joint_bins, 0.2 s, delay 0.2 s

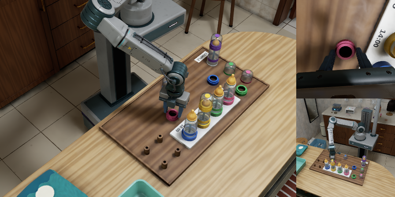R joints -114 -70 -118 108 -78 58 -82, 510 -179 44, 0 0 -100, 90 44 0, 50. Torso joints 584. Base. Camera 1181 -906 1260, -49 43 -76, 65 76 1

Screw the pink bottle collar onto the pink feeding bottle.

128 128 128 129 128 128 128 116 128 128 128 128
